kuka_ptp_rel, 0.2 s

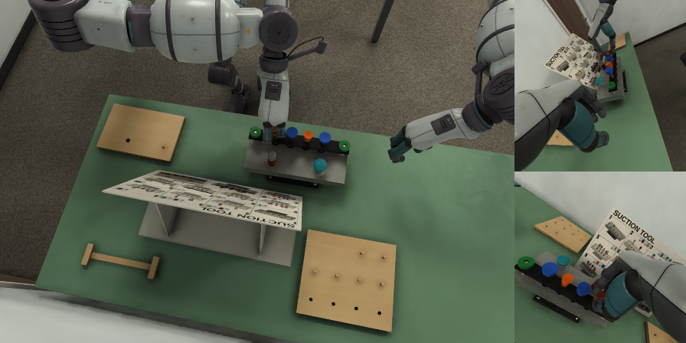R joints 139 9 -91 111 66 -94 102, 625 211 951, 0 0 -100, 100 0 0, 7, tips 23 42 152, 34 66 154, 8 72 154. L joints -22 94 68 95 124 -78 -58, 631 542 956, 0 0 -100, -42 91 0, 29, tips 21 -33 153, 33 -82 155, 9 -83 154. Torso joints 278. Base. Camera 1054 271 1772, -35 -10 -93, -19 98 -3

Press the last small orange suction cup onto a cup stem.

R: PTP_REL {A1 -0.13, A2 -0.07, A3 -0.11, A4 -0.01, A5 -0.16, A6 0.03, A7 0.08}
R: GRIP(0.0)
L: GRIP(28.7)
